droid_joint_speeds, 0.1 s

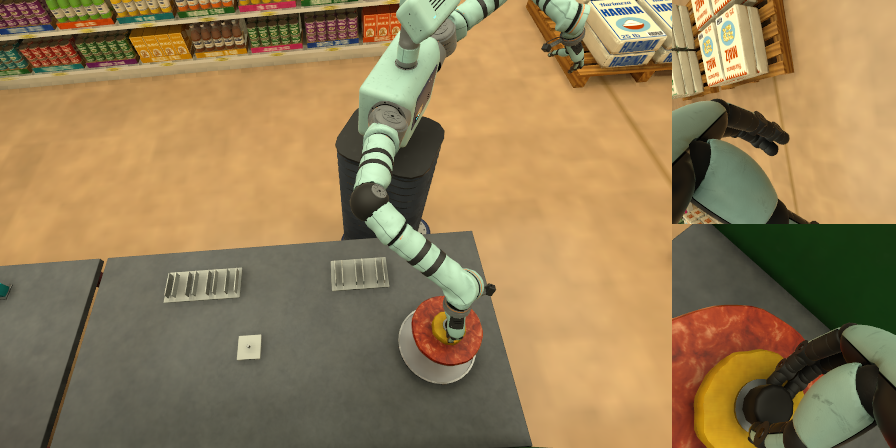R joints 82 98 -104 81 -106 71 -131, 404 -606 1058, -12 32 -94, 34 -88 -34, 25, tips 12 20 104, 20 58 105, 6 58 105. L joints 102 82 -81 111 121 -119 70, 438 343 1239, -28 53 -80, -93 6 36, 75, tips 13 4 104, 20 -83 106, 5 -83 105. Torso joints 354. Base. Camera 303 -954 2051, -28 43 -86, 89 46 -6

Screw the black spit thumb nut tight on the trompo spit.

[0.08, -0.17, -0.07, -0.13, -0.24, 0.74, 1.68, 0.87, 0.000, 0.000, 0.000, 0.000, 0.000, 0.000, 0.000, 0.000, 0.000, 0.00, 0.00, 0.00, 0.00, 0.00, 0.00, 0.00, 0.07, 0.000, 0.000, 0.000, 0.000, 0.000, 0.000, 0.000, 0.000, 0.000, 0.001, 0.000, 0.000, 0.00]
